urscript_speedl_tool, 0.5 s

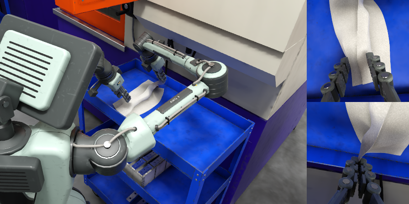R 99 635 1030, 39 84 39, -71 0 71, 2. L -59 652 901, 32 84 44, 80 0 -60, 34. Camera 1450, 6 60 80, 100 -10 0

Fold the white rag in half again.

speedl(in_tool([-0.006, 0.002, -0.021, -0.03, 0.01, -0.05]), a=5) # right
rq_move(255) # right
speedl(in_tool([0.009, 0.003, -0.012, -0.02, 0.00, 0.02]), a=5) # left
rq_move(181) # left
